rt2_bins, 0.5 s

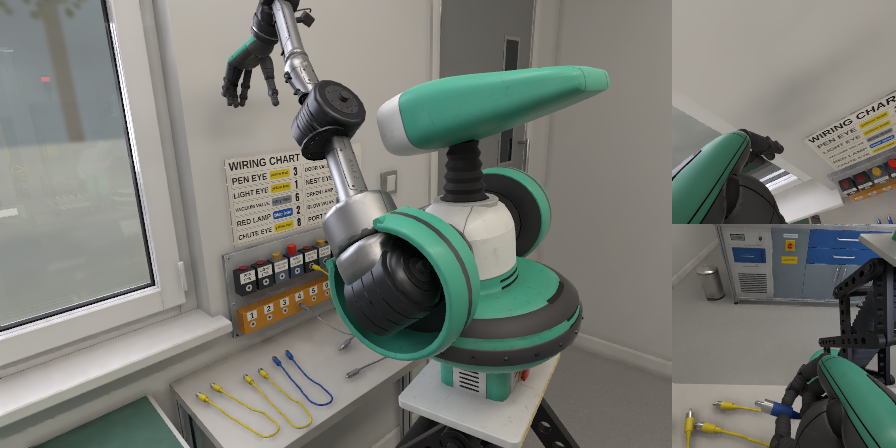R 303 -440 138, -13 -52 -84, -88 46 -14, 1, tips 17 34 106, 19 57 108, 6 45 62, -10 43 56, -22 41 51. L 515 -20 690, 3 0 -100, -100 0 -3, 96, tips 15 12 123, 21 -106 124, 4 -106 125, -13 -107 122, -28 -104 102. Base. Camera -227 649 666, 60 -75 -27, -79 -61 -5

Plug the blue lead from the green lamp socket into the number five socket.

0 130 140 159 126 130 185 255 128 128 128 128 128 128 128 128 128 128 128 128 128 128 128 128 128 128 128 128 128 0 128 128 128 128 128 128 128 128 128 128 128 128 128 128 128 128 128 128
